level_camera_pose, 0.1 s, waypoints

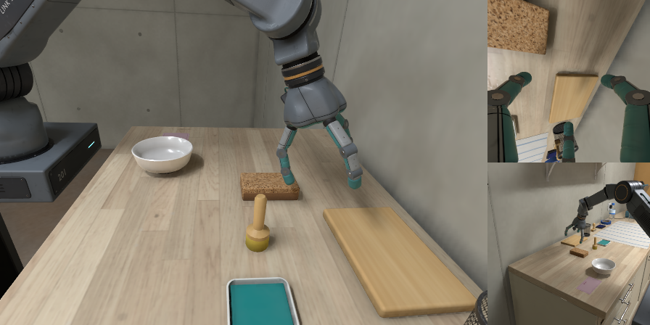R 155 219 418, 39 91 -11, 89 -40 -20, 115, tips 0 -71 147, 55 31 147, -54 31 147. Camera 1226, 2 46 89, 100 -5 0
R539555355539591489589460480115t500500500i500500500m500500500

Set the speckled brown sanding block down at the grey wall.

R530554362540592494583461459105t500505500i496498500m504498500
